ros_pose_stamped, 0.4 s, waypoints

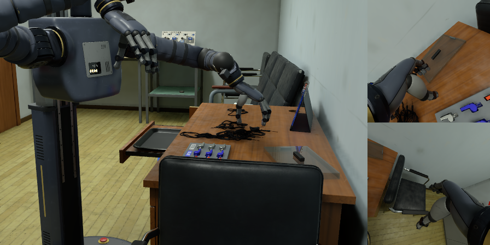R 471 -236 1116, 0 0 -100, 100 0 0, 96, tips 15 -12 123, 21 106 124, 4 106 125, -13 107 122, -28 104 102. L 570 263 890, 0 1 -100, -94 -34 0, 66, tips 15 -7 125, 21 -89 126, 4 -88 125, -12 -88 121, -28 -88 109. Base. Camera 1130 -1048 1234, -52 82 -24, 84 54 1
right_pose: {position: {x: 0.4708, y: -0.2362, z: 1.1165}, orientation: {x: 0.707, y: 0.707, z: 0.000, w: 0.000}}
right_gripper: {position: 0.0960}
right_thumb: {thumb_x: 0.0150, thumb_y: -0.0120, thumb_z: 0.1231}
right_index: {index_x: 0.0211, index_y: 0.1057, index_z: 0.1242}
right_middle: {middle_x: 0.0040, middle_y: 0.1062, middle_z: 0.1253}
right_ring: {ring_x: -0.0125, ring_y: 0.1067, ring_z: 0.1216}
right_little: {little_x: -0.0282, little_y: 0.1044, little_z: 0.1022}
left_pose: {position: {x: 0.5697, y: 0.2634, z: 0.8902}, orientation: {x: -0.818, y: 0.575, z: 0.003, w: 0.001}}
left_gripper: {position: 0.0665}
left_thumb: {thumb_x: 0.0148, thumb_y: -0.0073, thumb_z: 0.1248}
left_index: {index_x: 0.0212, index_y: -0.0893, index_z: 0.1257}
left_middle: {middle_x: 0.0039, middle_y: -0.0883, middle_z: 0.1255}
left_ring: {ring_x: -0.0123, ring_y: -0.0877, ring_z: 0.1214}
left_little: {little_x: -0.0278, little_y: -0.0883, little_z: 0.1094}
base: {forward: 0.0000, left: 0.0000, turn_left: 0.000}

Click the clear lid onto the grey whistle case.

right_pose: {position: {x: 0.4715, y: -0.2357, z: 1.1160}, orientation: {x: 0.707, y: 0.707, z: 0.000, w: 0.000}}
right_thumb: {thumb_x: 0.0149, thumb_y: -0.0119, thumb_z: 0.1231}
left_pose: {position: {x: 0.6724, y: 0.2837, z: 0.8789}, orientation: {x: -0.870, y: 0.494, z: 0.000, w: 0.002}}
left_gripper: {position: 0.0432}
left_thumb: {thumb_x: 0.0148, thumb_y: -0.0167, thumb_z: 0.1248}
left_index: {index_x: 0.0212, index_y: -0.0782, index_z: 0.1258}
left_middle: {middle_x: 0.0039, middle_y: -0.0755, middle_z: 0.1255}
left_ring: {ring_x: -0.0123, ring_y: -0.0749, ring_z: 0.1214}
left_little: {little_x: -0.0279, little_y: -0.0762, little_z: 0.1092}
